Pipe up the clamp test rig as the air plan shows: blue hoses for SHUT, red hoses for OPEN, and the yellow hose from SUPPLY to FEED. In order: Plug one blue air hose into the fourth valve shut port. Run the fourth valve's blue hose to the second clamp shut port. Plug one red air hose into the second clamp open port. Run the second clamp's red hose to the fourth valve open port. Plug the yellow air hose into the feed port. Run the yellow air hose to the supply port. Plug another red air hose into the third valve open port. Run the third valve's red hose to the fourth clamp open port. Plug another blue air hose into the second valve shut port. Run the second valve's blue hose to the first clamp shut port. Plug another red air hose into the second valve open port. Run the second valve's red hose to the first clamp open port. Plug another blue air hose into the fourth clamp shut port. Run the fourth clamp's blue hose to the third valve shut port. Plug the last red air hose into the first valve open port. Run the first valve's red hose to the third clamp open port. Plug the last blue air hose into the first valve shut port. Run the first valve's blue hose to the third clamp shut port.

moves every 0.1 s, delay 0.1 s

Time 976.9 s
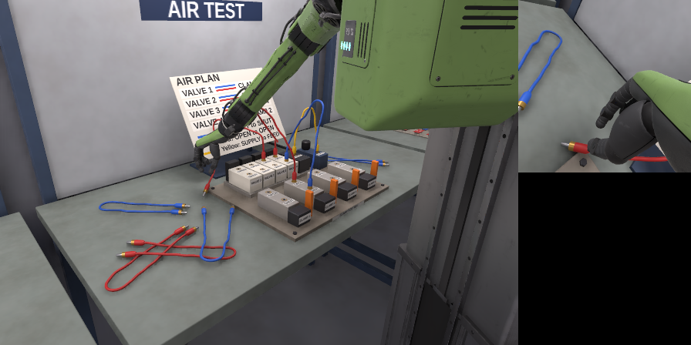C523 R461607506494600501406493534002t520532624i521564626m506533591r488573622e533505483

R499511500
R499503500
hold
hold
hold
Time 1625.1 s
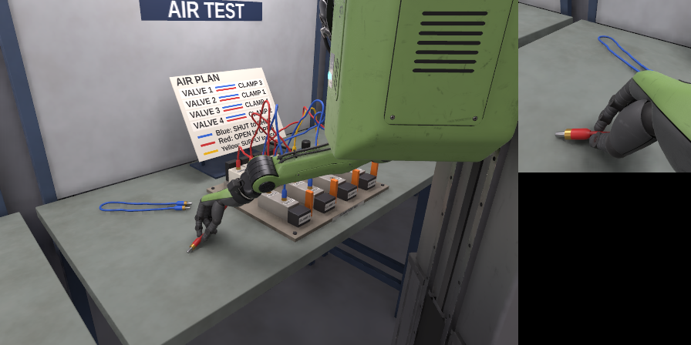C523 R468621438469591473428496569000t520538625i521556625m506533590r489541609e572561444

R500486500e500486500
R500479499e500480500
R500474499e500477503
R500476500e500478503
R500479500e500479501
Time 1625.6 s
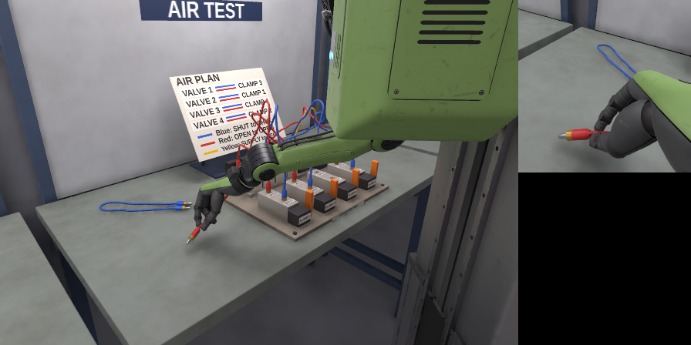C523 R468612438469591473428496569000t520538625i521556625m506533590r489541609e572553445

R500480500e500479500
R500480500e500479500
R500480500e500480499
R500481500e500480499
R500485500e500482496
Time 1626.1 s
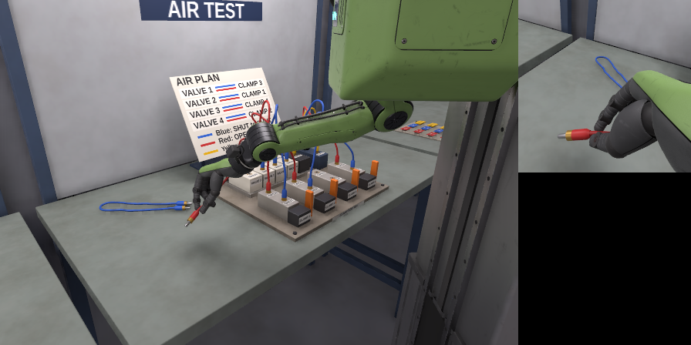C523 R468601438469591473428496569000t520538625i521556625m506533590r489541609e572541446

R500492500
hold
hold
hold
hold
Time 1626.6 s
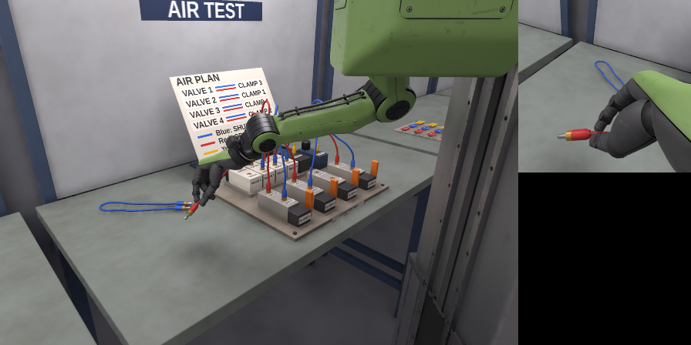C523 R468597438469591473428496569000t520538625i521556625m506533590r489541609e572537445

R500498500499500501500
R499496502499499503500
R499494504498499504500
R499494505497499504500
R498493506497498505500
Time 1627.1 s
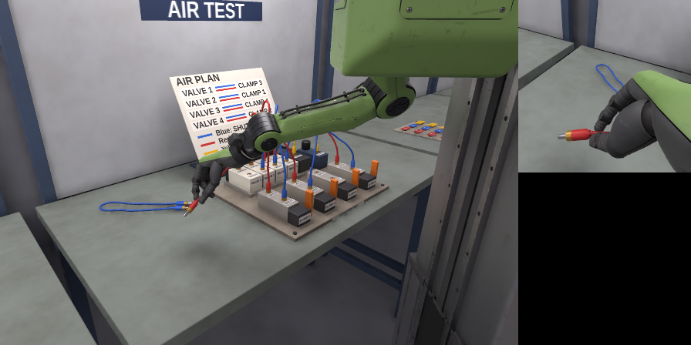C523 R467596439466589471427495569000t520538625i521556625m506533590r489541609e573535447

R498491506496497506500
R498489507495496506500
R498488508495496506500
R498488508495495506500
R497487507495494506500
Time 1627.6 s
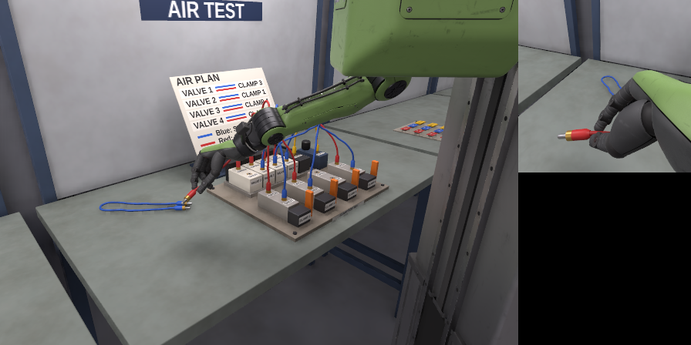C523 R466590442459583462424493565000t520538625i521556625m506533590r489541609e572526457

R497487507495494505500
R497486508495493504500
R497486507496493503500
R497487507496492502500
R496486507496492501500
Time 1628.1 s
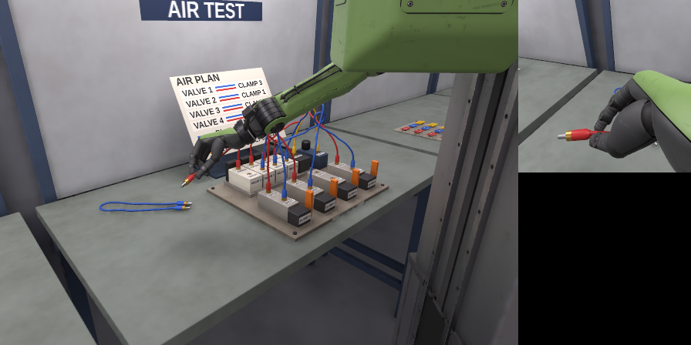C523 R465582446458575449417492556000t520538625i521557625m506533590r489541609e568514468

R496486507496491500500
R496486507497491500500
R497485507497491500500
R497485506497491499500
R498485506496492499500
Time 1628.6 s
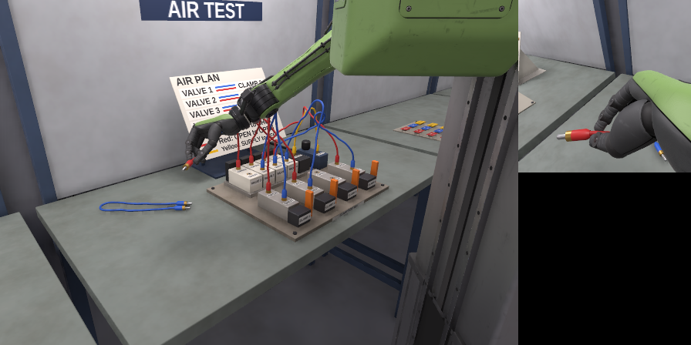C523 R463575450467571438409494542000t520538625i521557625m506532590r489541609e560501478

R498486506496492498500
R498486507497491497500
R498485506497491496500
R498485506497492496500
R498485506497492496500
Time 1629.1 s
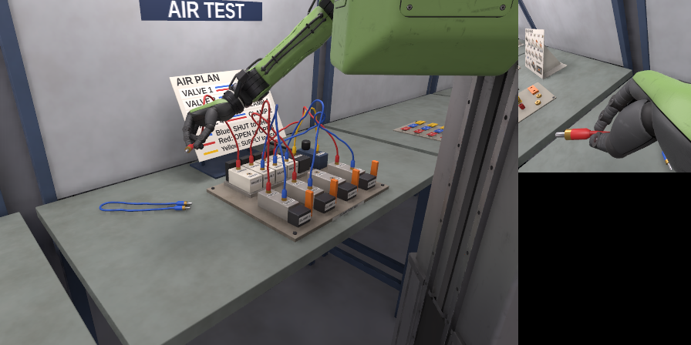C523 R462567453481568429404501526000t520538625i521557625m506532590r490541609e550488483

R499485505497492495500
R499485505497492495500
R499485505498492494500
R499485505498492494500
R498485504499492493500
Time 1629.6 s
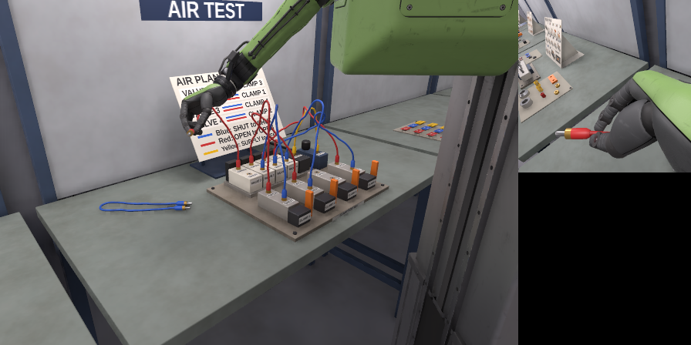C523 R462558456499565424401511511000t520538625i521557625m506532590r490541609e539476485

R498485504499492493500
R499485504499492493500
R499485504499492493500
R498484503500492493500
R497485502500492493500
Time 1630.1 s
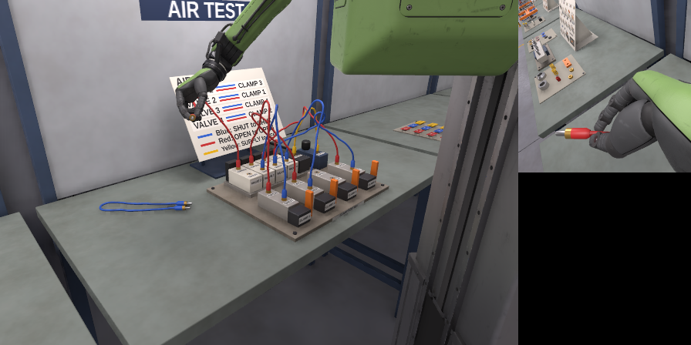C523 R462550458519563424403524496000t520538625i521557625m506532590r490541609e527466484

R498487502501493493500
R498488502501494494500
R498489501501495494500
R498490501501495495500
R498491501501495496500
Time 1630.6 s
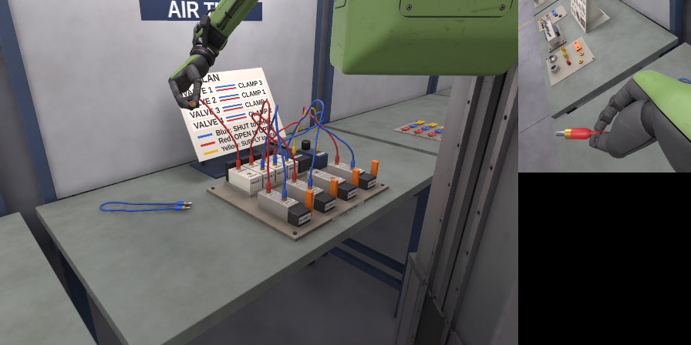C523 R462543460536560428408536485000t520538625i521557625m506532590r490541609e516458481

R499493500500496497500
R499495500500497497500
R499496500500498498500
R499497500500498499500
R499498500
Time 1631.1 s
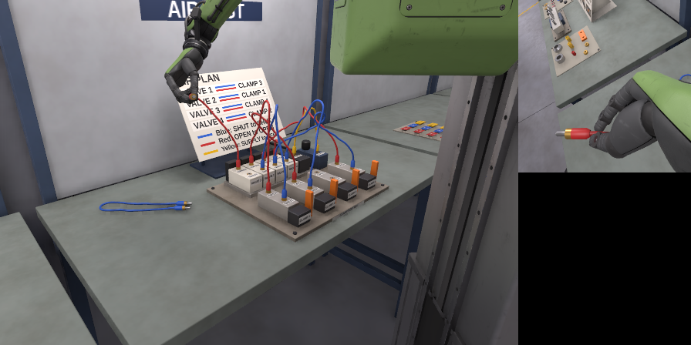C523 R461540460544558432412542479000t520538625i521557625m506532590r490541609e511455478

hold
hold
hold
B500500496
R500500499 B500500483
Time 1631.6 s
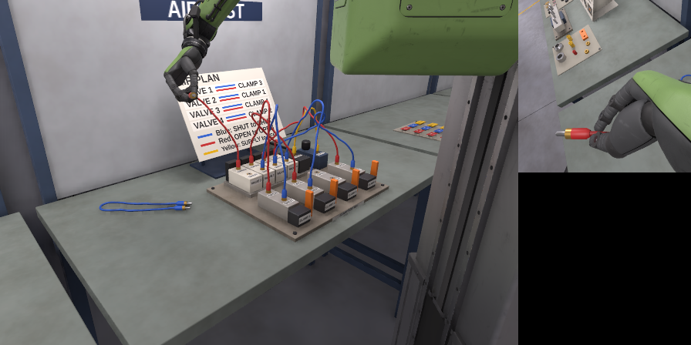C523 R461539460544558432412542478000t520538625i521557625m506532590r490541609e511455478

B500500466
R502500501500500500500 B500500451
B500500440
R502500502 B500500434
B500500435
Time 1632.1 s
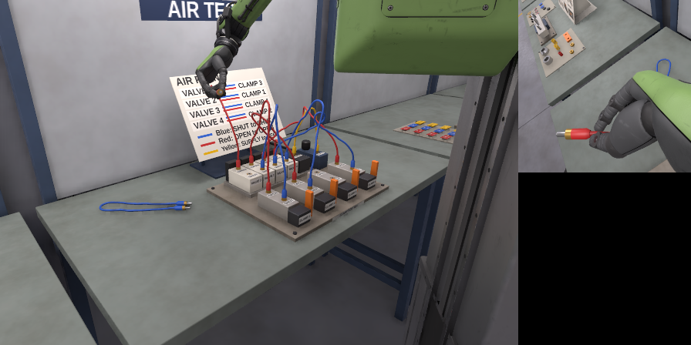C523 R479539475533558426410542493000t520538625i521557625m506532590r490541609e528455483

B500500441
B500500451
B500500466
R498499499 B500500483
R497499498
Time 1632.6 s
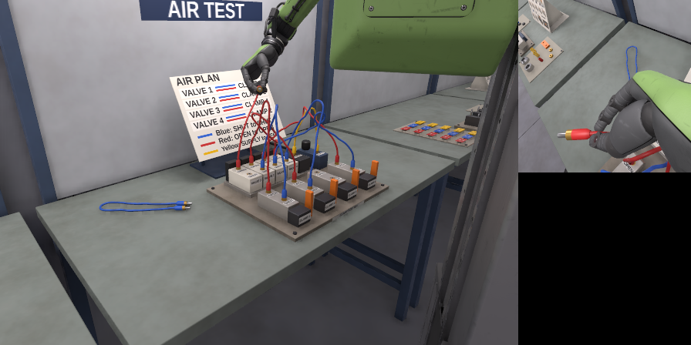C523 R503539487518558421410542510000t520538625i521557625m506532590r490541609e554455486

hold
hold
hold
hold
hold
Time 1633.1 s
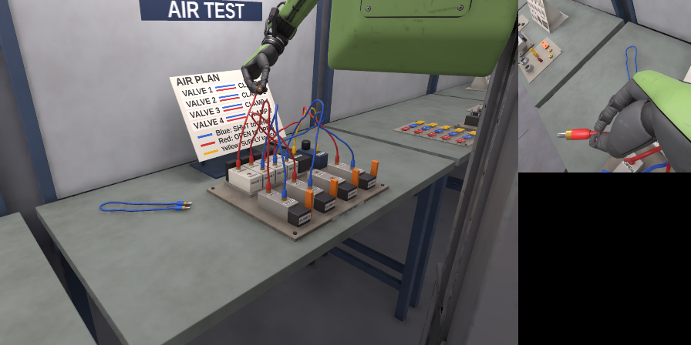C523 R502539487519558421410542510000t520538625i521557625m506532590r490541609e555455486

hold
R501500501500499501500
R502499502501498501500
R504499504501497502500
R506499504501496503500
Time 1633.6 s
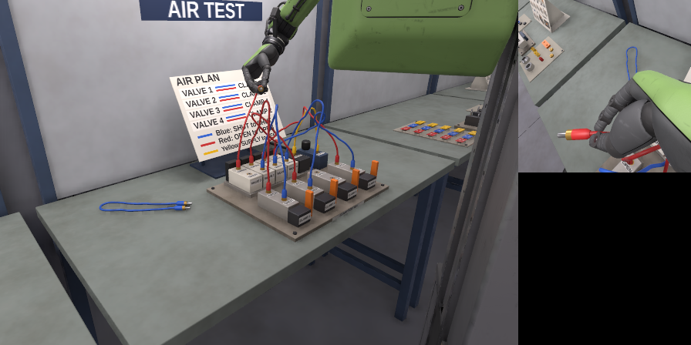C523 R503539487520559422409541508000t520538625i521557625m506532590r490541609e555455486

R507499505501495503500
R507499507502495504500
R508499508502494505500
R509498508502494505500
R510498508502494505500
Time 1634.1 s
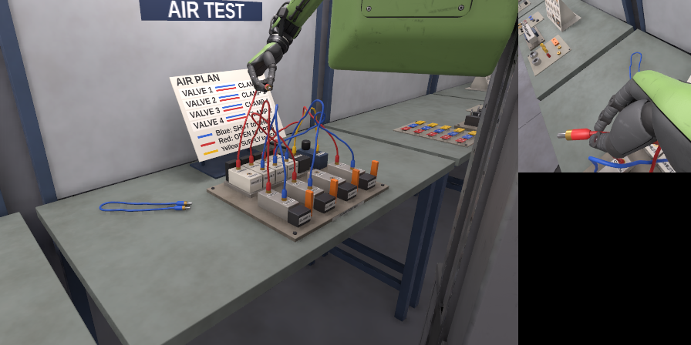C523 R507539491522563426406533500000t520538625i521557625m506532590r490541609e556456487

R510498509503493505500
R509499509503493504500
R509498508503494504500
R509498508502494505500
R510498508503494505500
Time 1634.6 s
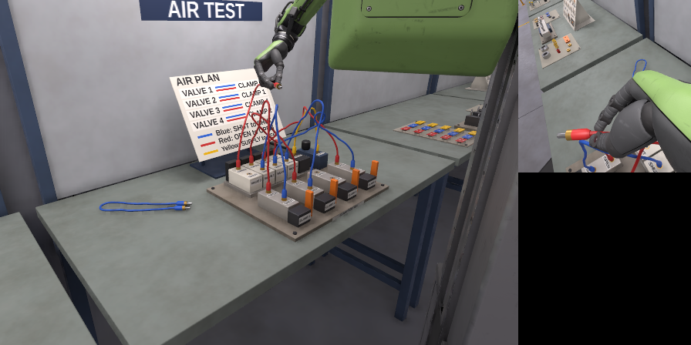C523 R512538497524569432404525491000t520538625i521557625m506532590r490541609e557458487

R510498508503494505500
R510498508503494505500
R510498508503494505500
R510499507503494505500
R510499508503494505500
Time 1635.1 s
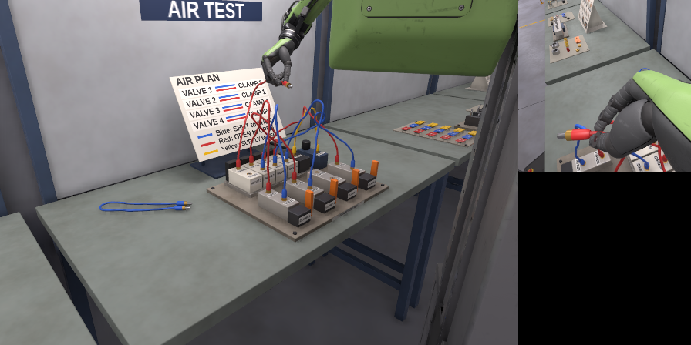C523 R518537502525575438403516481000t520538625i521557625m506532590r490541609e558459487

R511498508503494505500
R510498508503494505500
R510498508503495505500
R510499507503495506500
R511499507503495506500
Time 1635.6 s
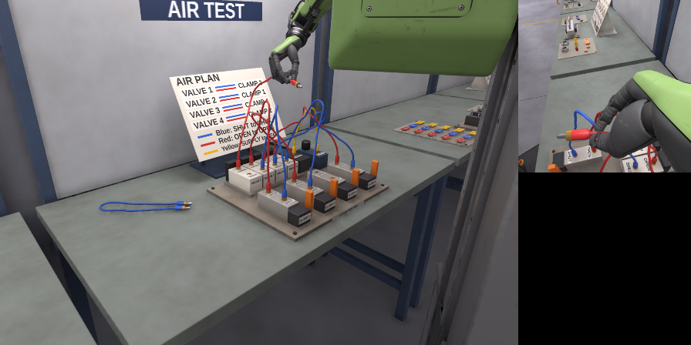C523 R523537507523581445405507471000t520538625i521557625m506532590r490541609e560461487

R511499508504495505500
R511499508504495505500
R510499507504495505500
R510499507504495505500
R511500507504495506500
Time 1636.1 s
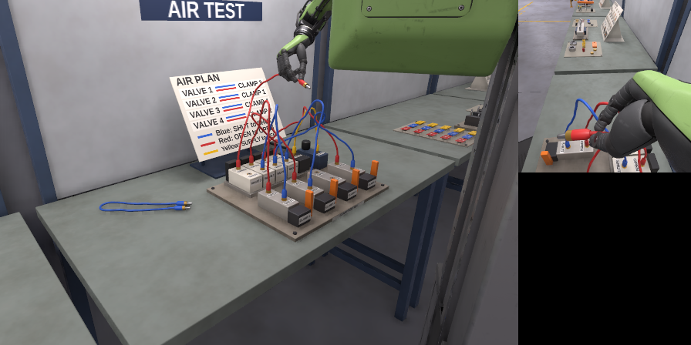C523 R529537511519586453407499462000t520538625i521557625m506532590r489541609e562463487

R512500507504495506500
R512500507504496505500
R511500507504496505500
R511501507505496506500
R511502507505496506500
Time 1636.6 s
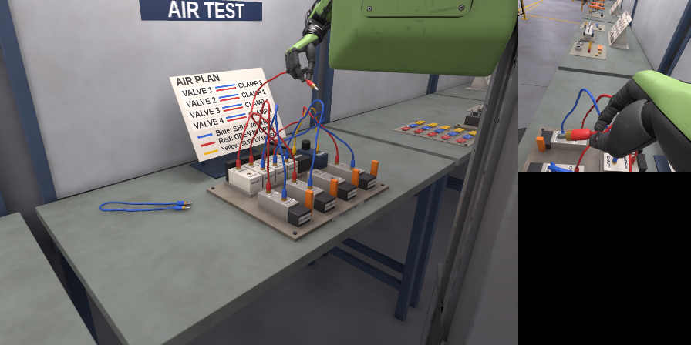C523 R535537516513591461411493454000t520538625i521557625m506532590r489541609e565465487

R512502506505496505500
R512501506504496505500
R510502505504497505500
R508503504504498504500
R507503504504498503500
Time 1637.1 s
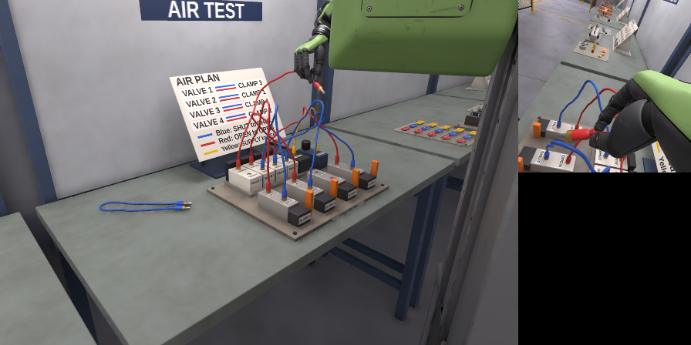C523 R541539519505595469416488448000t520538625i521557625m506532590r489541609e568467487

R507503504503498503500
R506502502503499503500
R505502502502499502500
R504502501502499501500
R503501501501499501500
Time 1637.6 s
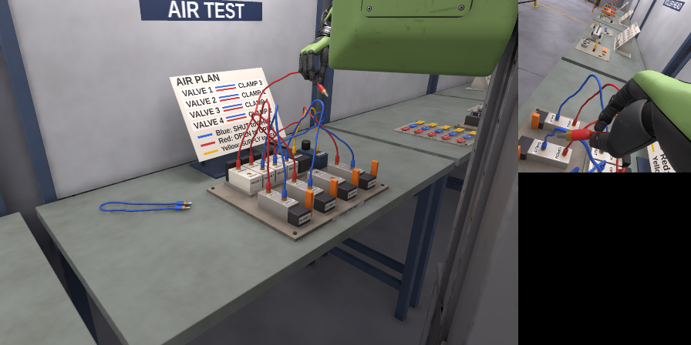C523 R544540521501597474418486445000t520538625i521557625m506532590r489541609e570468487

R501500500501500501500
R500500500
hold
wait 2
R501500500501500501500
R503501501501499501500
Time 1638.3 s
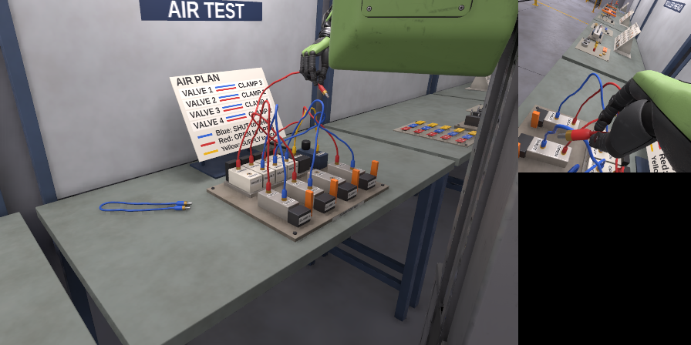C523 R545541522500597475418486444000t520538625i521557625m506532590r489541609e571469487

R505503501502499502500
R506504501503498503500
R507504502503498503500
R508505502504498503500
R508506502504498504500
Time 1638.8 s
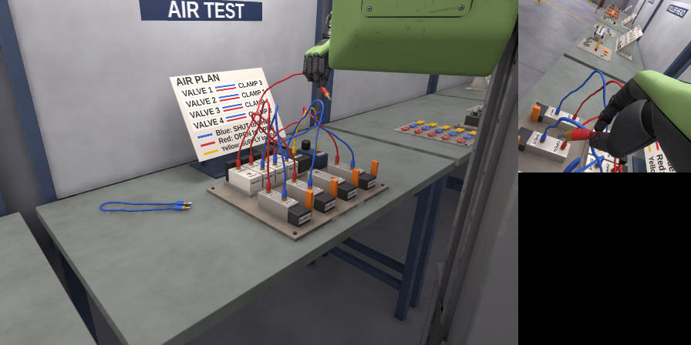C523 R547542523497598479420485441000t520538625i521557625m506532590r489541609e573470486

R508506502504498504500
R508506502504498503500
R508506501504498503500
R507506501504498504500
R507507501504498504500
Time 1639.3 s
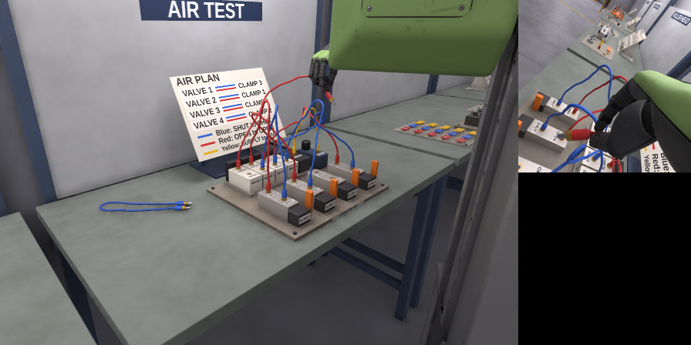C523 R551546524491599486424484437000t520538625i521557625m506532590r489541609e576472486

R507508500504498504500
R507508500505497504500
R506507500505497504500
R506508499504497504500
R506508499505497504500
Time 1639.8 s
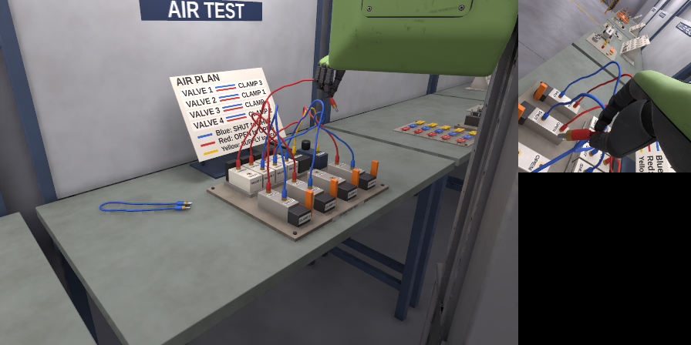C523 R555550525484598494428484432000t520538625i521557625m506532590r489541609e579474485

R506508499505497504500
R505509498504497504500
R504509497504497504500
R504509497504496504500
R504509496504497504500
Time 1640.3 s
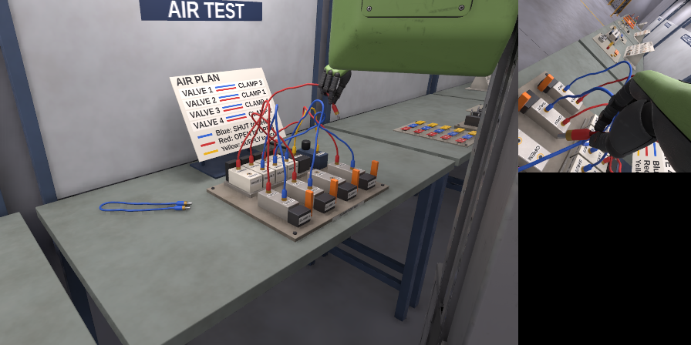C523 R557555524476597500434484427000t520538625i521557625m506532590r489541609e583476483

R504509496504497504500
R504508496504497504500
R504508495504497504500
R504508495503498504500
R503508495503498504500
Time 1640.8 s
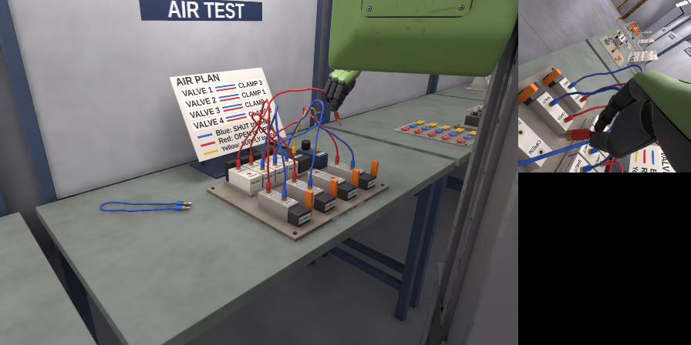C523 R559560522469595506439485422000t520538625i521557625m506532590r489541609e586478482

R503508495503498504500
R502508495503498504500
R502508494503498504500
R502509494503499505500
R502509494503499505500
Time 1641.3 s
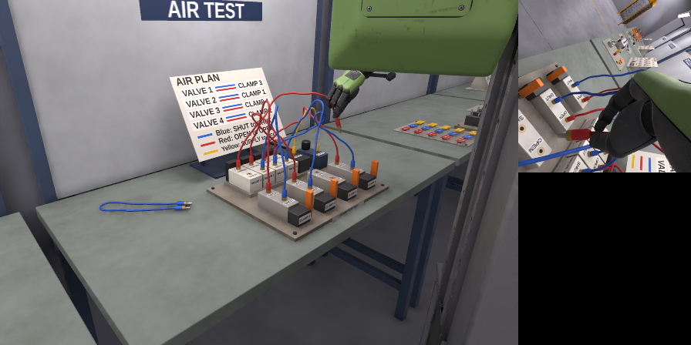C523 R561564520461592510444485419000t520538625i521557625m506532590r489541609e590481480

R501508494503499504500
R501508494503499504500
R501508494503500504500
R501509494503500504500
R500508494503500504500
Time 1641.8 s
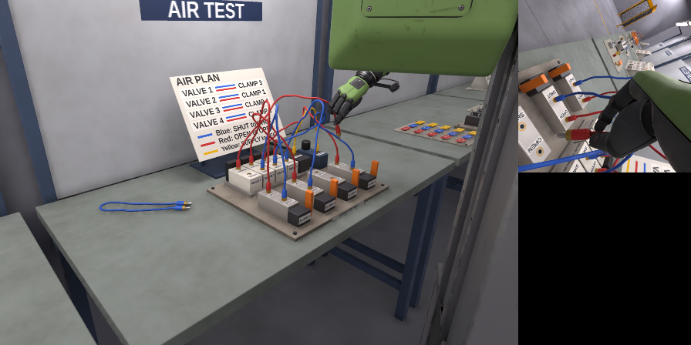C523 R561569517454587514446485417000t520538625i521557625m506532590r489541609e594484478

R499508493503500504500
R499508494503500504500
R499508495503501504500
R499507495502501503500
R499505496502501503500
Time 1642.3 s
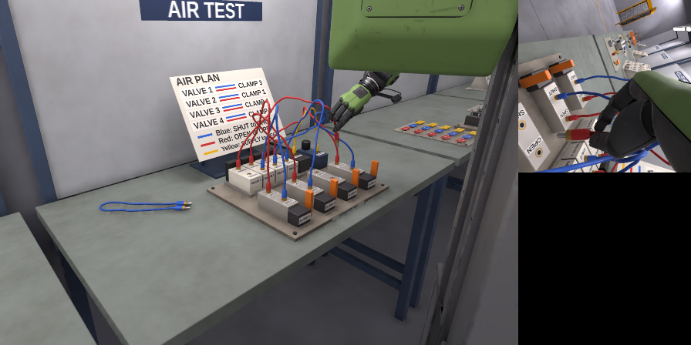C523 R560574514447583519447485417000t520538625i521557625m506532590r489541609e598487475

R499504497
R499504498502501502500
R499503498
R499502498501500501500
hold
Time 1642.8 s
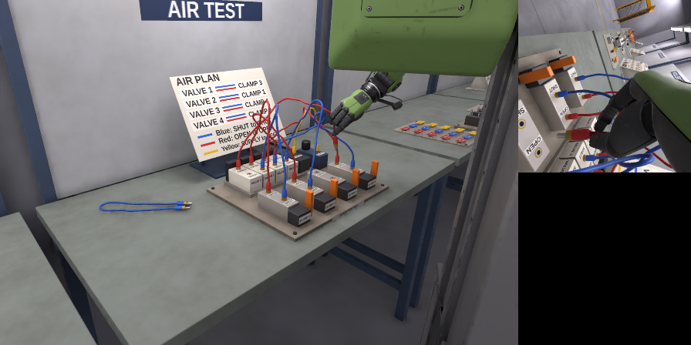C523 R560576513444580522446485417000t520538625i521556625m506532590r489541609e600490474

hold
hold
hold
R500502499501501501500
R499504498502501502500
R498505497502501502500
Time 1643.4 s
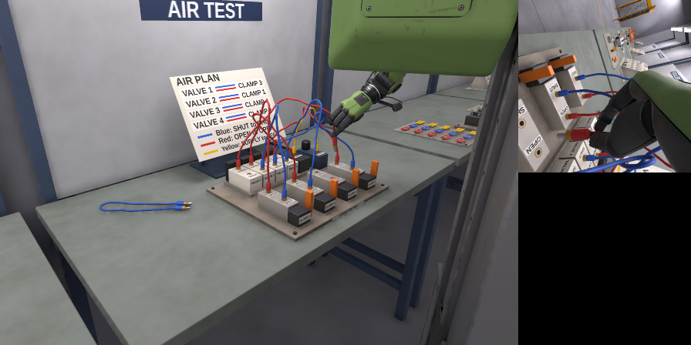C523 R560577512443579524446486417000t520538625i521556625m506532590r489541609e600490473

R497505497502502503500
R497507498503502503500
R497507498503502503500
R497507498503502503500
R497507498503502502500
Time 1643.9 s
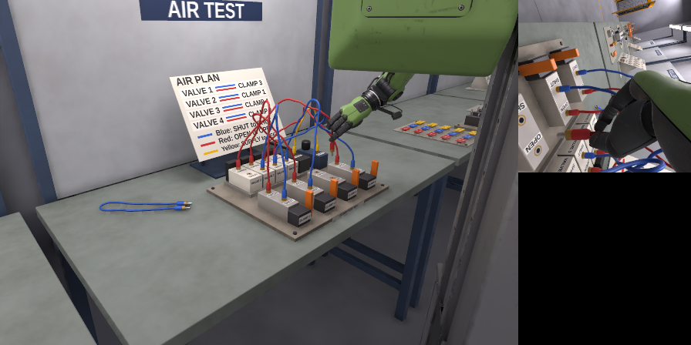C523 R558581511440575529444487418000t520538625i521556625m506532590r489541609e602494471

R496507498503502502500
R496507499503502502500
R496507500503503502500
R496506500503503502500
R497506501503503502500
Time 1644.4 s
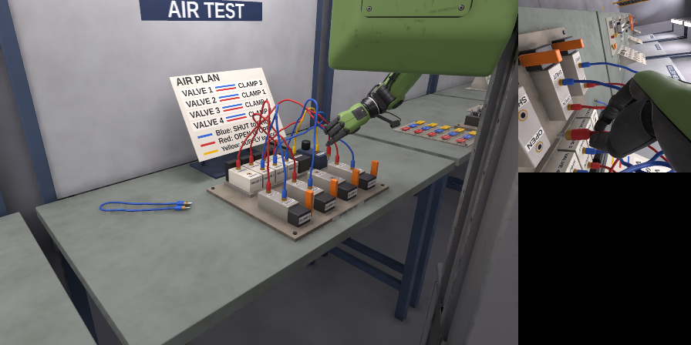C523 R556584511439570536441489420000t520538625i521556625m506532590r489541609e604497468

R497506502503504502500
R497506503503504501500
R497506503503503501500
R496506503503503501500
R496506503503504501500
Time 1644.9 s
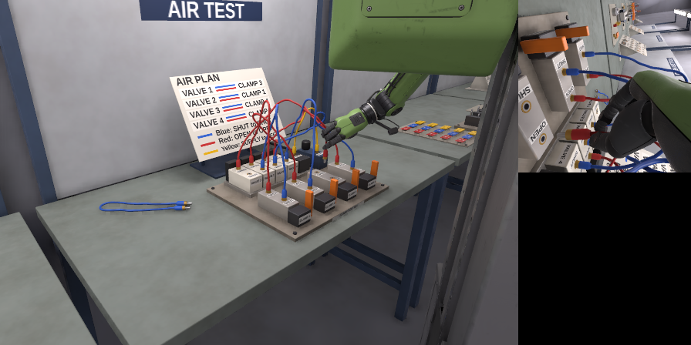C523 R554588513439567543436492424000t520538625i521556625m506532590r489541609e605501466

R496505503503503501500
R496504504503503501500
R496503504502503501500
R497503503501503500500
R497503502501502500500
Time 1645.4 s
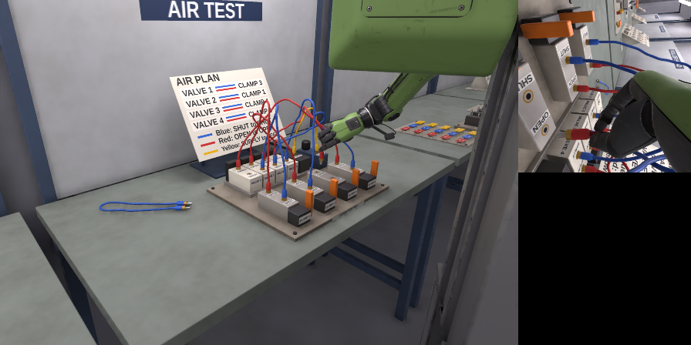C523 R552590515441564550432494427000t520538625i521556625m506532590r489541609e605505464

R497502501
R499501501501501500500
hold
hold
hold
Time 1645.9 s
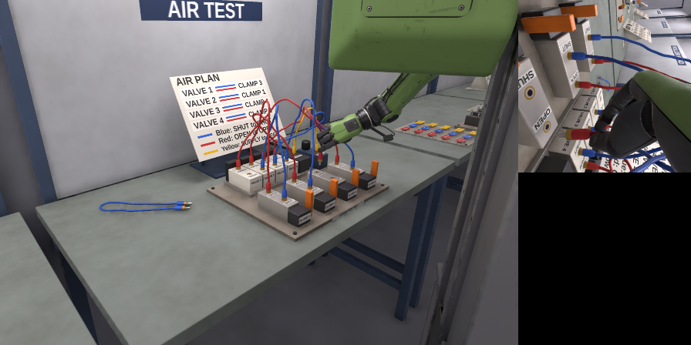C523 R551591516442563552430495428000t520538625i521556625m506532590r489541609e605506464

hold
R499500500499501500500
R498501500498502501500
R498501500498503501500
R499502500497503500500
R498503499497504500500
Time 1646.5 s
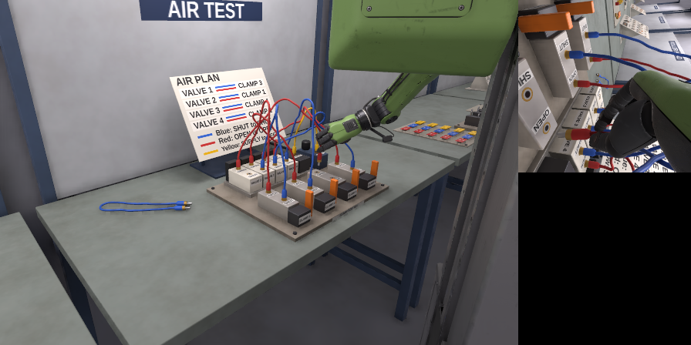C523 R551591516443564552428493431000t520538625i521556625m506532590r489541609e604507463

R498503499497504501500
R498503500497504501500
R498503500497504501500
R498503500497504501500
R499503500497504500500
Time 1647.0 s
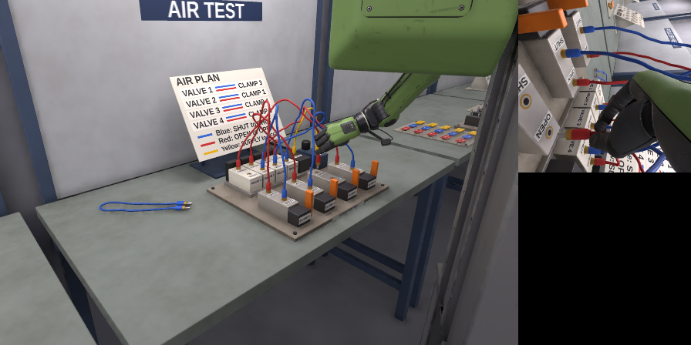C523 R550593516446566552423487437000t520538625i521556625m506532590r489541609e604509462

R499503500498503500500
R499503500499503500500
R499502500499502501500
R499501500499502501500
hold
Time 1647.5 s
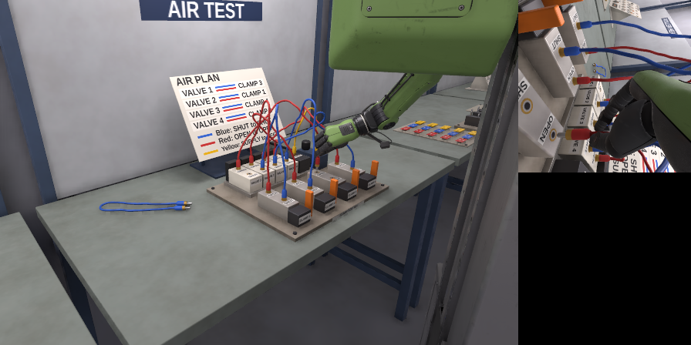C523 R549595516448568552420485441000t520538625i521556625m506532590r489541609e604510461

hold
hold
R500501499
R501503499500501500500
R501504499500502500500
R500505499500502500500
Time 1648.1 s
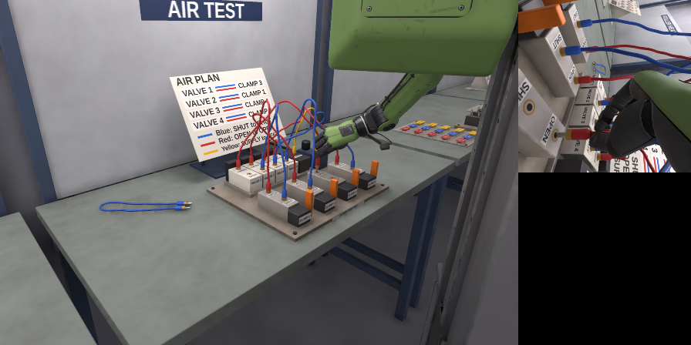C523 R550596516449568553419484443000t520538625i521556625m506532590r489541609e604511461

R500504499500502500500
R500503500500502500500
hold
hold
hold
R499501500500501500500
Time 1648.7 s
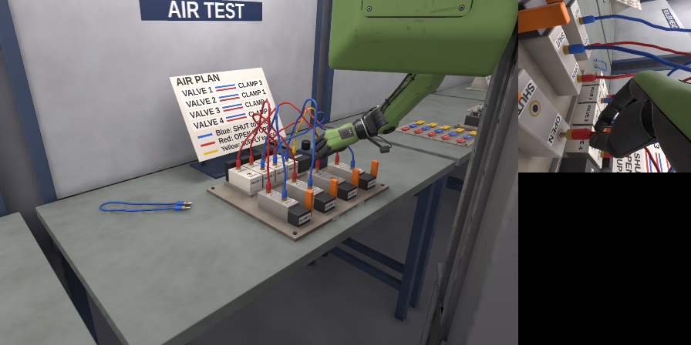C523 R550598516451568554418484445000t520538625i521556625m506532590r489541609e604513460

R498502501
R499501500500501500500
R500501500
hold
hold
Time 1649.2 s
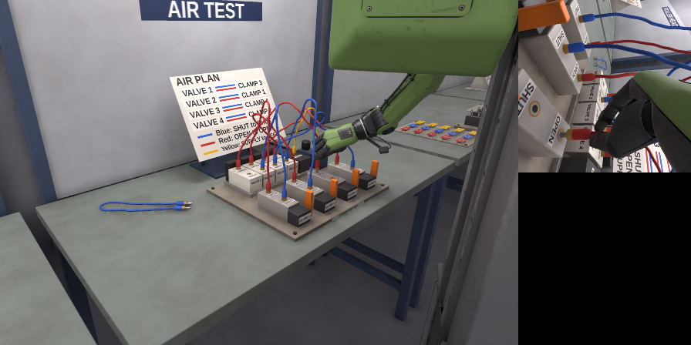C523 R549598516452568555417484446000t520538625i521556625m506532590r489541609e604513459

Rt500508497i499491496
hold
hold
hold
R500500500t501508498
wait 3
